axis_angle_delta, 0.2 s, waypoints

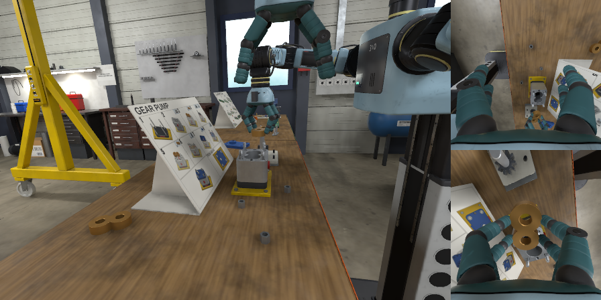R 429 11 158, -1 -1 -100, -93 37 0, 41, tips 18 -28 130, 19 28 131, -19 28 131, -19 -29 131. L 379 367 313, 0 1 -100, 100 -2 0, 112, tips 19 66 131, 19 -66 131, -19 -66 131, -19 66 131. Base. Camera 395 748 294, 20 -94 -27, -98 -20 -5

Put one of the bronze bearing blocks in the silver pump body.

right position: 1.2 6.6 0.0; rotation: 0.03 -0.02 1.00 11.5; gripper: 2.6; thumb: 0.0 2.1 -0.7; index: 0.0 -3.1 -1.3; middle: 0.0 -3.1 -1.3; ring: 0.0 3.3 -1.3
left position: 0.0 0.0 0.0; gripper: 11.1; thumb: 0.0 0.0 0.0; index: 0.0 0.0 0.1; middle: 0.0 -0.1 0.0
base: 0.0 0.0 0.0
